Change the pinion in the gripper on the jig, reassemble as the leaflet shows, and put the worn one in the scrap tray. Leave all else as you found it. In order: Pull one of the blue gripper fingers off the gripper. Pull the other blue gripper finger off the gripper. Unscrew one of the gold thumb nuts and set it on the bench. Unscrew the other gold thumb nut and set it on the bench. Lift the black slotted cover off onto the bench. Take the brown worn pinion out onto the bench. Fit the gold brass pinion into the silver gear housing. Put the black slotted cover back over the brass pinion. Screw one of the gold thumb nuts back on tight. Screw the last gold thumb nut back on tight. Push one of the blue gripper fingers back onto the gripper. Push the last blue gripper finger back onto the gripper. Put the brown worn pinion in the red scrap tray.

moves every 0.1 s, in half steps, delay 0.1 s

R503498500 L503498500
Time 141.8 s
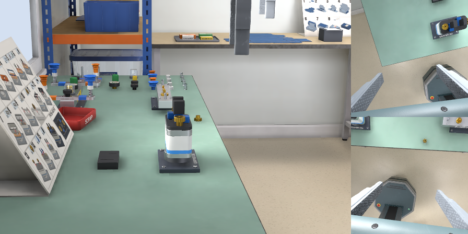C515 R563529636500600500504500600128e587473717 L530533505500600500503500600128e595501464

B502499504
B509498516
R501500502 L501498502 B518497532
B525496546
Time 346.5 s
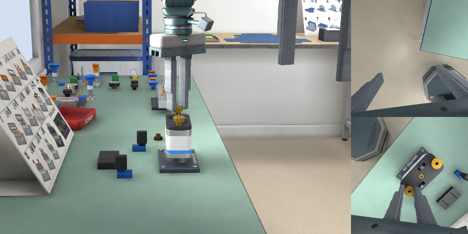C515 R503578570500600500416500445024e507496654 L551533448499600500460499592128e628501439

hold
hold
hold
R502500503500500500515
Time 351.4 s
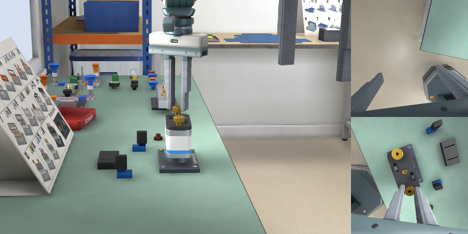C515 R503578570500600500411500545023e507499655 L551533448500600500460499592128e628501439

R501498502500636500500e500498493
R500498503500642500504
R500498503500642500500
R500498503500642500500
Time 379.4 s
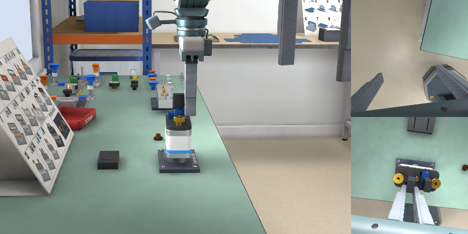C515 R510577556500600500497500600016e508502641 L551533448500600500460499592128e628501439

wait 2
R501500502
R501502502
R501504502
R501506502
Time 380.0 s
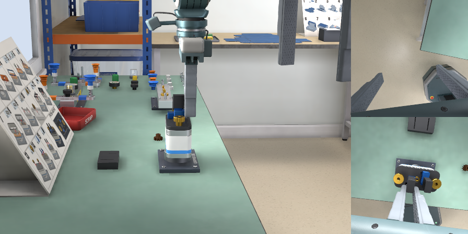C515 R510578556500600500497500600016e508502640 L551533448500600500460499592128e628501439

R502506503
R502508503
hold
hold
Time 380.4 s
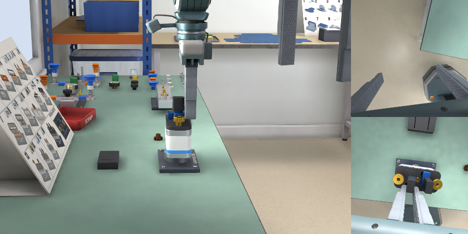C515 R510579556500600500497500600016e508503640 L551533448500600500460499592128e628501439

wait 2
R501504502
R501510502
R501514502
R501514502
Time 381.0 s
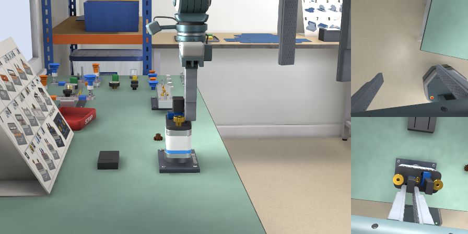C515 R510580556500600500497500600016e508503640 L551533448500600500460499592128e628501439

hold
R501510502
hold
hold
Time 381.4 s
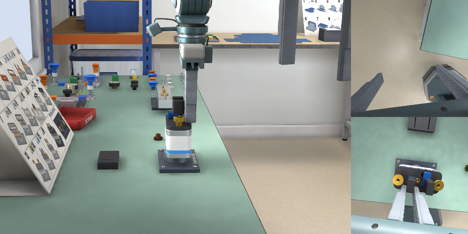C515 R510581556499600500497500600016e508504640 L551533448499600500460499592128e628501439

R501506502
R501502502
R501498502
R501496502
R501494502
hold
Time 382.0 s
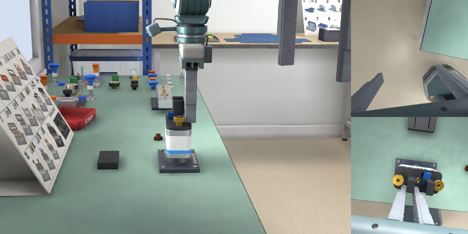C515 R510581555500600500497500600016e508504640 L551533448500600500460499592128e628501439

hold
hold
R502496503500500500515
R502496503500500500508
hold
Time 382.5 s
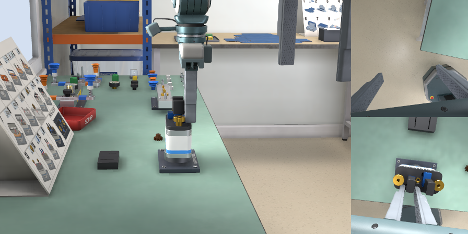C515 R510580555500600500497500600024e508504640 L551533448499600500460499592128e628501439

hold
R500488503
R501468502
R501438502
R502412503
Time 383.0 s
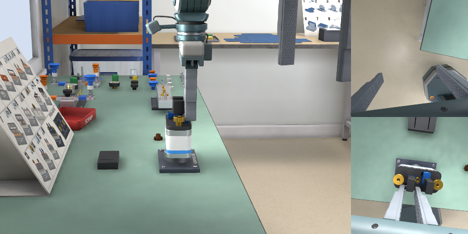C515 R510577555500600500497500600024e508501640 L551533448500600500460499592128e628501439

R498404511498504501500
R493418527500512500500e502450523
R482446550500522500500
R472478577500534500500
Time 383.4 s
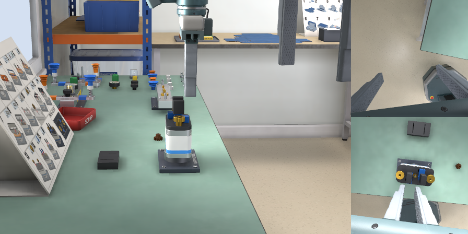C515 R510564557500600500499500600024e508495642 L551533448499600500460499592128e628501439

R462514601500546500500
R455544619500558500500
R452570625500564500500
R452586625500566500500
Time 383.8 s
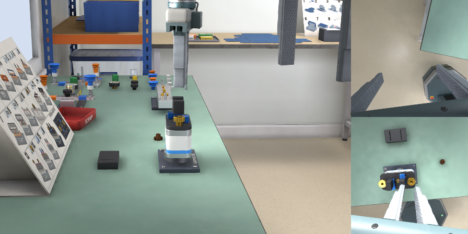C515 R503566574499600500528500596024e508496662 L551533448499600500460499592128e628501439

R456598618499566498500
R459606611500566500500e518556590
R465608599500560500500e518552573
R471602583500550500500
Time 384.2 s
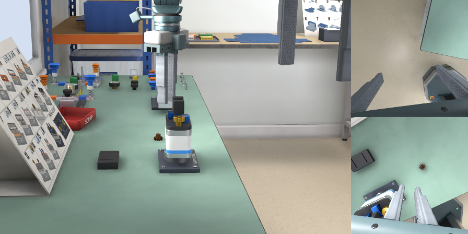C515 R496580591500600499559500581024e510503675 L551533448499600500460499592128e628501439

R478588562500538500500
R486570539
R494550522501510502500
hold
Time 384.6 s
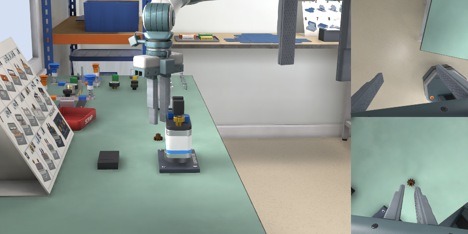C515 R491596603500600500577500564024e513510683 L551533448500600500460500592128e628501439

hold
hold
hold
hold
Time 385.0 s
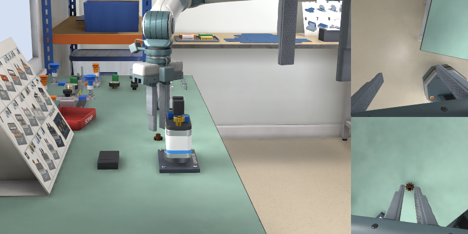C515 R491600604500600500577500563024e513512684 L551533448500600500460500592128e628501439

hold
hold
R502498499
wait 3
R502508503
R502518503
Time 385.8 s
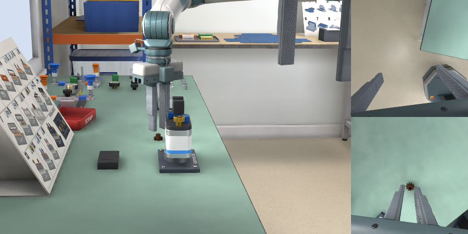C515 R491600603500600500577500563024e513512684 L551533448500600500460500592128e628501439

R504524502
R504522502
R503514500
hold
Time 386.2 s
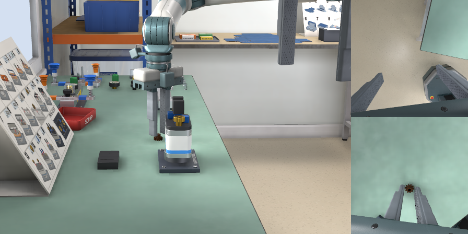C515 R491604604500600500577500563024e513514683 L551533448500600500460500592128e628501439

R501502502
R501500502
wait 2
R501498502500500500494
hold
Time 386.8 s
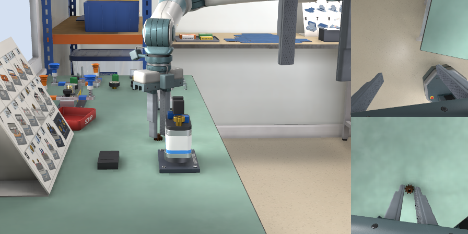C515 R491604604500600500577500563024e513515683 L551533448500600500460500592128e628501439

R501498502500500500494
R501498502500500500494
R503498500500500500494
R503498500500500500496
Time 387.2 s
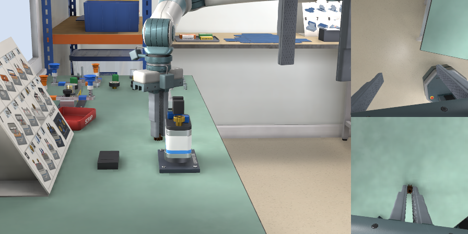C515 R491604604500600500577500563012e513515683 L551533448500600500460500592128e628501439

hold
R501498502500500500496
R500490503
R496474505
R481456514
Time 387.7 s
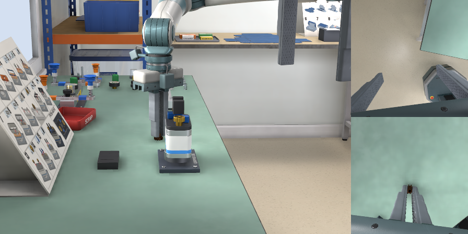C515 R491603604500600500577500563011e513514683 L551533448500600500460500592128e628501439

R458444530
R427438550
R400438570e506468523
R377438583e504470516
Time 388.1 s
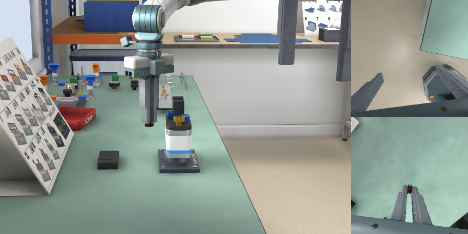C515 R481594611500600500577500563011e514509687 L551533448499600500460499592128e628501439

R366442591e504470512
R361448597
R360454600
R361462597
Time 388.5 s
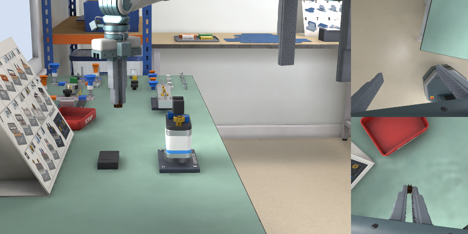C515 R457585626501600500577499563011e514505689 L551533448500600500460500592128e628501439

R366472594
R381486585
R404500569
R433520548
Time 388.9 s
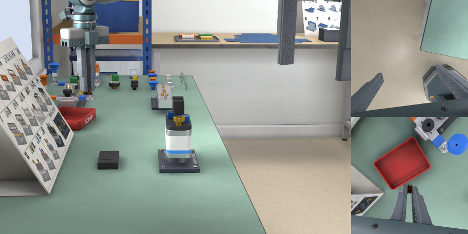C515 R438582639501600499577499563011e512505683 L551533448500600500460500592128e628501439

R461538528
R482552513
R495558503
R500546500
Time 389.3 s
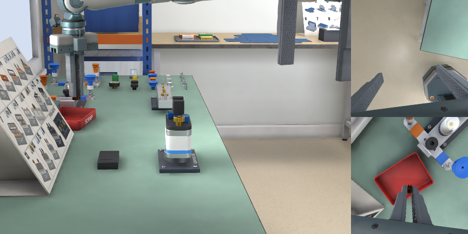C515 R431589644500600500577500563011e510510674 L551533448500600500460500592128e628501439

R503528500
hold
hold
hold
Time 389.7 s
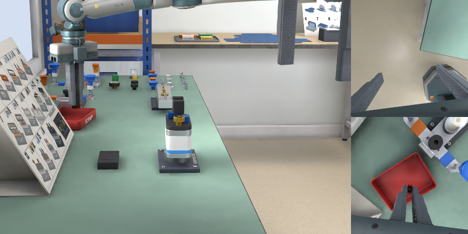C515 R431593644500600500577500563011e510512674 L551533448500600500460500592128e628501439

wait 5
R506514501
R506530501
R504544502
R503544500
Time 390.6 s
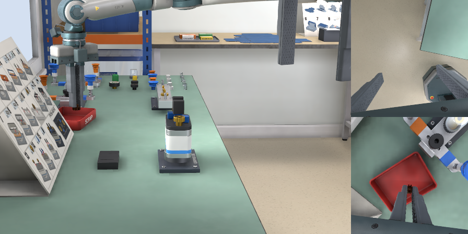C515 R431595644500600500577500563011e510513674 L551533448500600500460500592128e628501439

R501536502
R503528500
hold
hold
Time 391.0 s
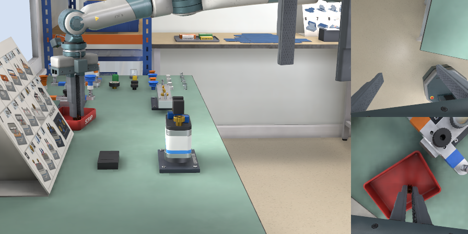C515 R431602644500600500577500563011e510517672 L551533448500600500460500592128e628501439

hold
hold
R504498502500500500515
R504498502500500500510
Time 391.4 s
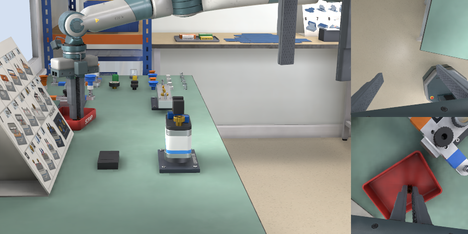C515 R431603644500600500577500563026e510518672 L551533448500600500460500592128e628501439

hold
hold
R503490500
R503472500
R503450500
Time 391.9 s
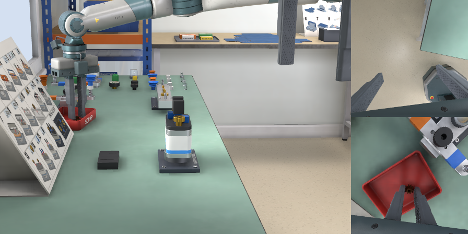C515 R431603644500600500577500563021e510518672 L551533448500600500460500592128e628501439

R504428502
R504422502
R503430500
R503448500
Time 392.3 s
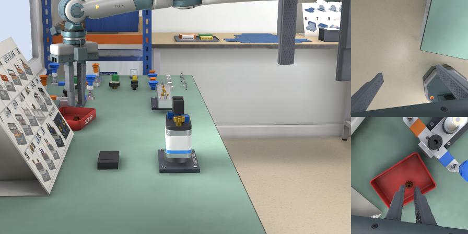C515 R431591644500600500577500563021e510511675 L551533448500600500460500592128e628501439

R503470500
hold
hold
hold
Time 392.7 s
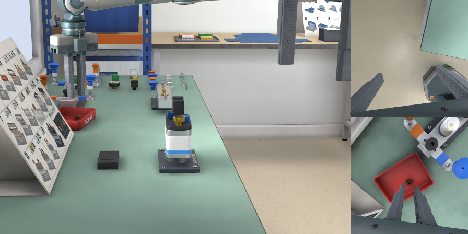C515 R431587644500600500577500563021e510509675 L551533448500600500460500592128e628501439

R506476501498500501540
R512452499498500501540
R527420500500500500540
R547398501500500500540e512444548
R574384504500500500540e524438574
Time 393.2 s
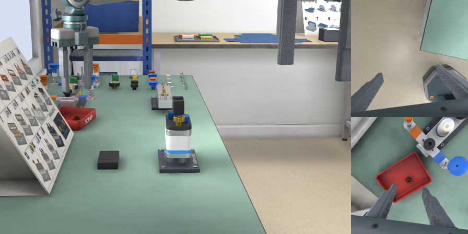C515 R433579644500600500577500563061e512503682 L551533448500600500460500592128e628501439

R594384504499500498540e535438586
R605396506499500498540
R604414504500500497540
R588436503500500497540
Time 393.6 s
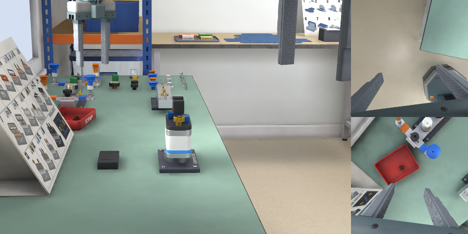C515 R446562644499600500577501563086e517496694 L551533448500600500460500592128e628501439

R567456501500500497526
R543474501
hold
hold
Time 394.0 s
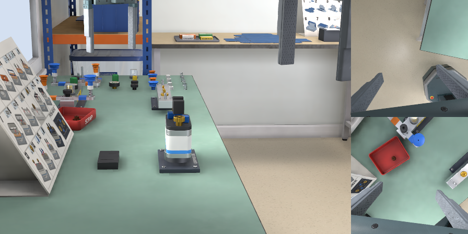C515 R458553645499600500577500563127e521492703 L551533448500600500460500592128e628501439

hold
hold
hold
hold
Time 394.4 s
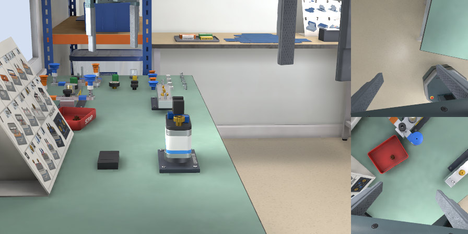C515 R459553645500600500577500563127e521492703 L551533448500600500460500592128e628501439

hold
hold
hold
hold
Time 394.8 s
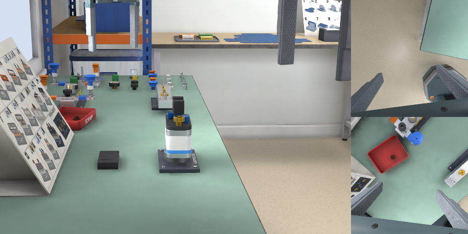C515 R459553645500600500577500563127e521492703 L551533448500600500460500592128e628501439

hold
hold
hold
hold
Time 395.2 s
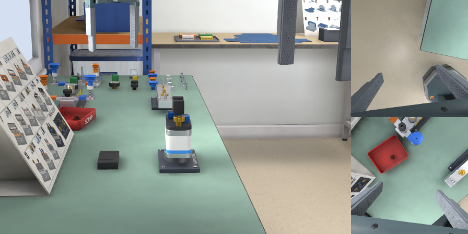C515 R459553645500600500577500563127e521492703 L551533448500600500460500592128e628501439

done
